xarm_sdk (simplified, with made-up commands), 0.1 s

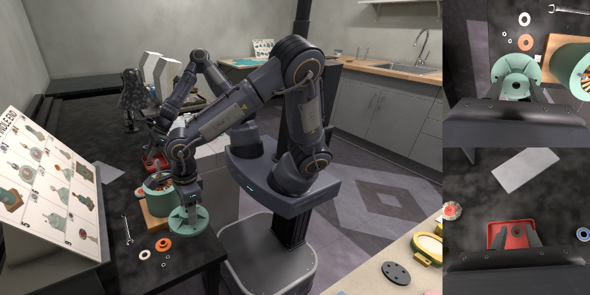R 475 -336 813, 54 0 -84, 0 -100 0, 40. L 466 154 880, 0 0 -100, -1 -100 0, 54. Base. Camera 609 622 1366, -41 -77 -49, -88 48 0
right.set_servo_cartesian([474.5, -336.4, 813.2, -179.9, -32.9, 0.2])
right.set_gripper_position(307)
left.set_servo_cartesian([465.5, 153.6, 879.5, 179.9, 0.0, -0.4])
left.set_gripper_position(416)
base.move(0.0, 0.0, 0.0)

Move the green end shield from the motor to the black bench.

right.set_servo_cartesian([474.4, -336.4, 813.3, -180.0, -32.8, 0.2])
left.set_servo_cartesian([463.2, 164.3, 834.9, 180.0, 0.0, -0.3])
left.set_gripper_position(338)
base.move(0.1, 0.0, 0.0)
